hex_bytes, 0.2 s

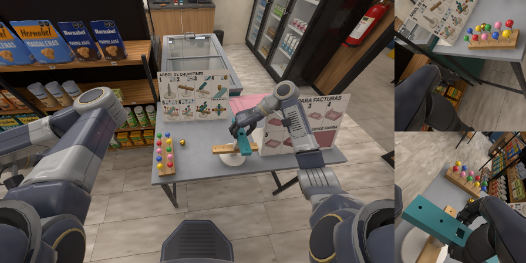R 193 513 380, -1 100 -2, -100 -1 -8, 33, tips 15 22 124, 24 69 125, 6 69 125, -10 42 56, -22 42 51. L -438 498 226, 0 100 -1, -55 -1 -83, 96, tips 15 12 123, 21 -106 124, 4 -106 125, -13 -107 122, -28 -104 102. Base. Head 0 52. Camera 1521, 0 79 61, 100 0 0

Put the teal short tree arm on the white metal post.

8058047FB7FF80A7FCCFA800800800800800800800800800800800800800800800800800800800800800000800800800800800800800800800800800800800800800800800800800800
